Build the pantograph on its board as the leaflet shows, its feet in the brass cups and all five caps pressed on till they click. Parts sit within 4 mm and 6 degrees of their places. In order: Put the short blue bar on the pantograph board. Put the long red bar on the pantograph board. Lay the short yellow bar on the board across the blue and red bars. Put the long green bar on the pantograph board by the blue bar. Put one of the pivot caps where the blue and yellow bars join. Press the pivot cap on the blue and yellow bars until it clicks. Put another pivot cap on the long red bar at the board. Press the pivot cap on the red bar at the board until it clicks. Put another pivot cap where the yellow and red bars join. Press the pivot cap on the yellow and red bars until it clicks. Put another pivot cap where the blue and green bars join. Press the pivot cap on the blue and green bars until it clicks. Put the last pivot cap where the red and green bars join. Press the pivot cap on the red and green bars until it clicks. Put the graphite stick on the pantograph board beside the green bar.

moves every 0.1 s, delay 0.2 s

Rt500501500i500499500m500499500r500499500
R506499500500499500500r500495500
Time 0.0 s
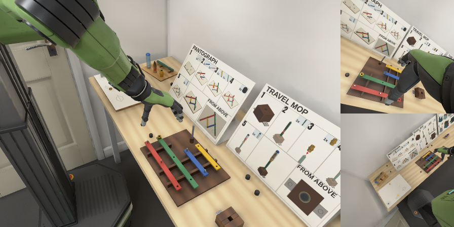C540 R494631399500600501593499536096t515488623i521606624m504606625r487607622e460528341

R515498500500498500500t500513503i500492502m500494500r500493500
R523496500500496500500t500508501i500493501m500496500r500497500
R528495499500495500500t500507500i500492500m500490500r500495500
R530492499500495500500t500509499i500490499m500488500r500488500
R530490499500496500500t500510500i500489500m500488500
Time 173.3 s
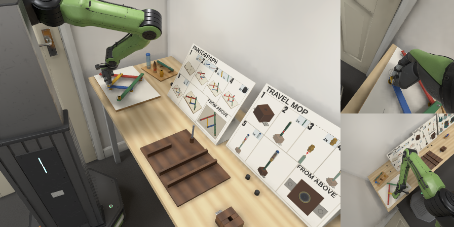C540 R417675525499600500448500585006t514533624i524553625m506555624r490543556e481581475

R501503499
R501504499
R501505500e500504500
hold
R502505499t503522492i498493497m500493497
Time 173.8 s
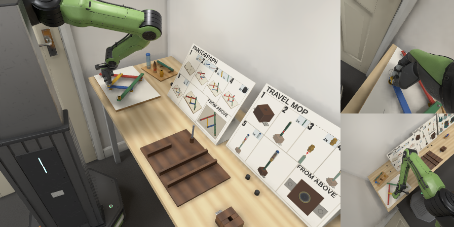C540 R416676525499600500448500585006t514533624i524552624m506555624r490543556e481582475

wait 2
R502505499
R502507499e500505496
hold
R502507499
hold
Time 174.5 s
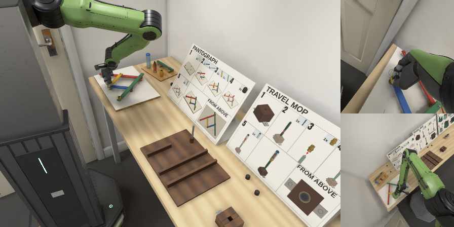C540 R416676525500600500448500585006t514532624i523552624m506555623r490543556e481582476

hold
R503506499
R503502499e500500494
R503499499e500497493
R502497499
hold
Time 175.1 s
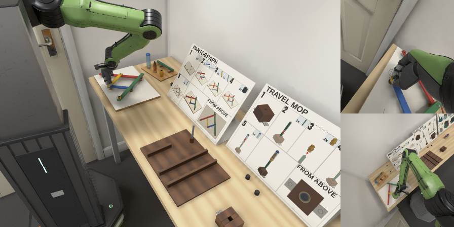C540 R416675525500600499448500585006t514533624i524553624m506556624r490543556e481581476

Rt503520493m499490495
hold
hold
hold
R500499500
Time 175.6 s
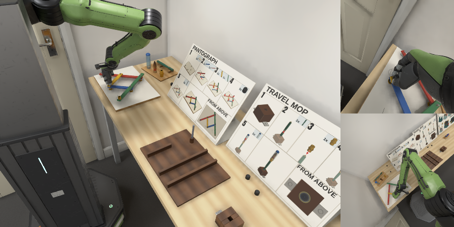C540 R417675525499600499448500585006t514534624i524554625m506556625r490543556e481581474

R500498500
hold
hold
hold
hold
R500497500e500497501
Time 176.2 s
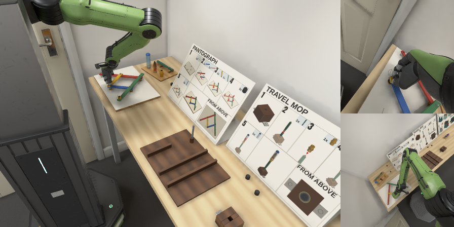C540 R417675525499600499448500585006t514534624i524554625m506556625r490543556e481580474

R500494500e500494501
R500494500
Rt502519494m499489495
hold
hold
hold
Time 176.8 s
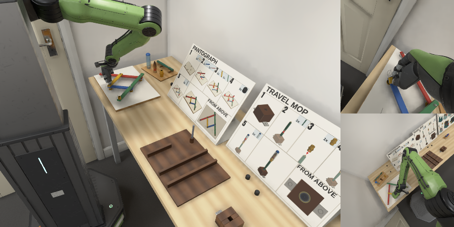C540 R417673525499600499448500585006t514534624i524554625m506556625r490543556e481578475

R499502499
R499506499e500506500
R500508500e500507501
hold
hold
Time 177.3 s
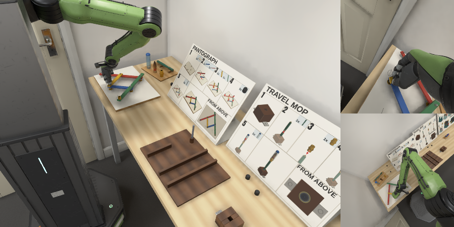C540 R417674525499600499448500585006t514534624i524554625m505556625r490543556e481581475

hold
hold
Rt502516495i498493497m500491495
Rt501507498i499497499m500496498
Rt500499500i500501500m500501500
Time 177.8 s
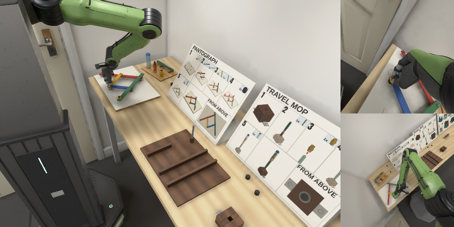C540 R417675525499600499448500585006t514534624i524554625m505556625r490543556e481581475

Rt500498500i500502500m500502500
Rt500498500i500503500m500503500
Rt500497500i500504500m500504500
Rt500492499i500511500m500510500r500498504
Rt501495499r500499505
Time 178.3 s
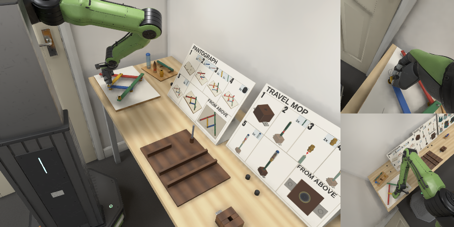C540 R417675525499600499448500585012t514531625i524557625m505559625r490543556e481581475

Rt501497500r500499505
Rm501502501r500499505
Rr500499504
Ri500501500r500499503
hold
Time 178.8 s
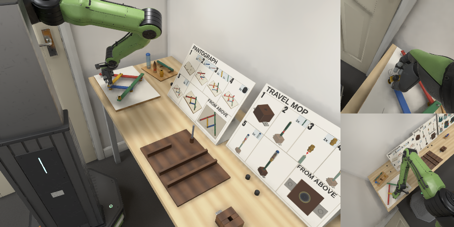C540 R417675525499600499448500585028t515525624i524567625m506568625r490541563e481581475

Rr500500501
Rr500500501
hold
R500497500e500497500
R500490500e500491500
R499486500e500486500
R500487499e500488500
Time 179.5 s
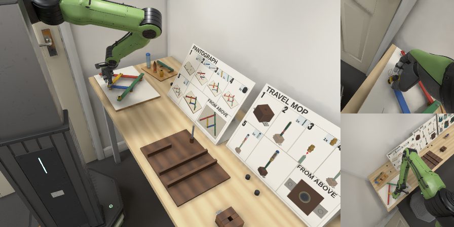C540 R417673525499600499448500585029t515525624i524568625m506568626r490540566e481579475

hold
hold
hold
hold
Rt500501500m500498500
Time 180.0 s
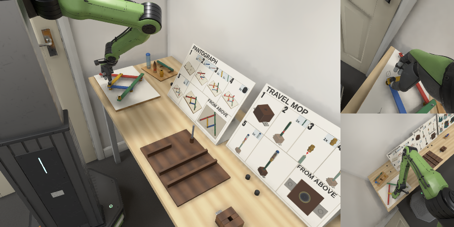C540 R417670525499600499448500585029t515525624i524568625m506568626r490540566e481576474

Rt500505500i500497501m500494500
Rt500505500
Rt500505500i500495500m500494500
Rt500504500i500493500m500494500
Rt500504500i500494500m500494500
Rt500504500i500494500m500494500
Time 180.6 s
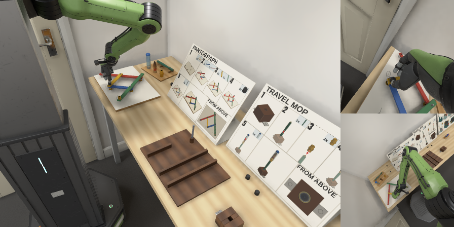C540 R417670525499600499448500585017t515530624i524564626m506561626r490540566e481576475

Rt500504500i500493500m500494500
Rt500504500i500493499m500494499
Rt500505500i500493499
Rt500505500
Rt500505500i500498500
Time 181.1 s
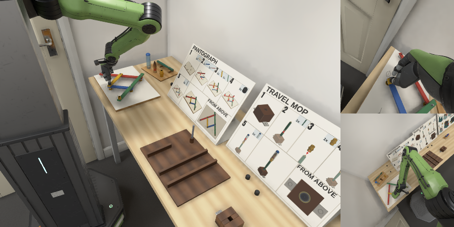C540 R417670525499600499448500585001t515537624i524553625m507552625r490540566e481576475

Rt500502499m500499500
Rt501510496i498495498m499495498r500500498
Rt502521491i497490496m499490495r500500497
Rt504530485i496485493m498486492r500500497
R500502500t504529485i496485493m498487492r500500497
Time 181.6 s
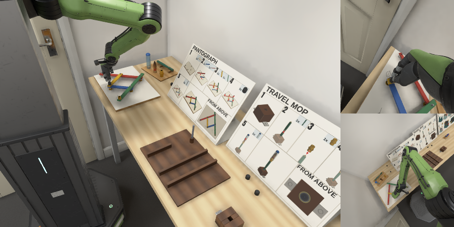C540 R417670525499600499448500585000t515543623i524550625m506549625r490540564e481576475

R499505500r500500497e500505500
R499507500i500483492r500500497e500507501
Rr500500497
R501502500t504527486m498487493r500501497
Rt503527486i495486493m498488493
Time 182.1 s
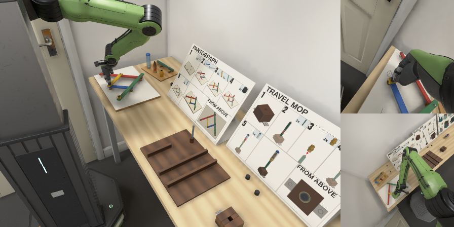C540 R416672525499600499448500585000t516545623i524549625m507548624r490540560e481578475

Rr500501498
Rr500501498
Ri493489495
Rr500501499
R501503500i495487494
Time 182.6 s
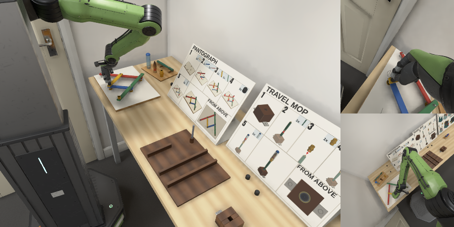C540 R417672525499600499448500585000t516547622i525549625m506547624r490542556e481578475

R501505500i498482492e500505499
R501506500
hold
R504506501i495487493
Ri494489494
